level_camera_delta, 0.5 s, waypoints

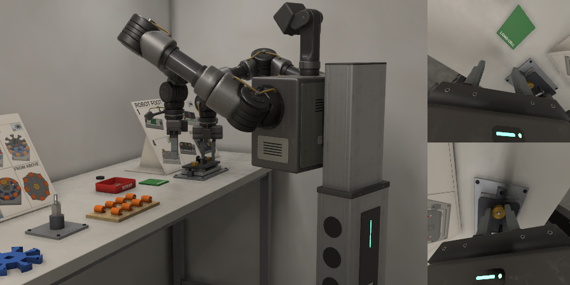R -25 375 2045, 0 100 0, 100 0 -6, 26. L -134 323 1830, 0 100 0, -4 0 100, 58. Base. Camera 430, 0 15 99, 100 1 0

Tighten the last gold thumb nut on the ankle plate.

R500500500500621500474 L501500501500500500500 B500500500
